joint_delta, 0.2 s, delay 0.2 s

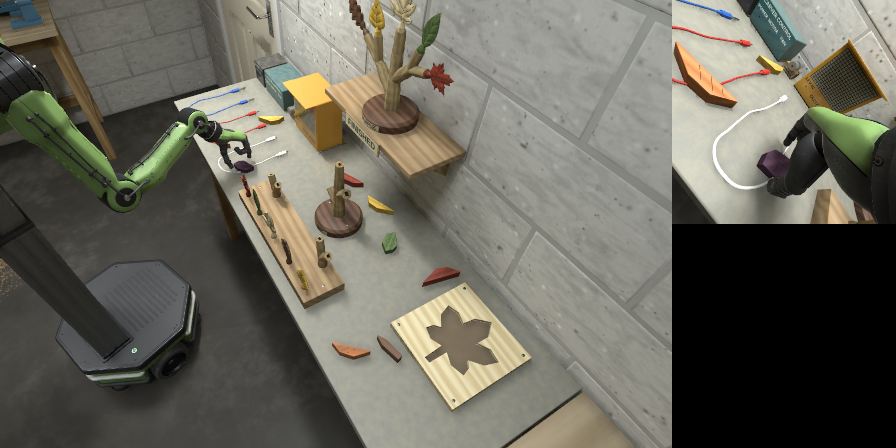R joints 6 16 104 -75 4, 512 -293 37, -3 -24 -97, 100 -9 0, 37, tips 15 11 124, 15 82 125, 6 44 74, -10 40 66. Torso joints 787. Base. Camera -106 -1222 986, 49 41 -77, 64 -77 0

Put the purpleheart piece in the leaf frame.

R502502504493500499t500500500i501500500m500500500r500500501 T486
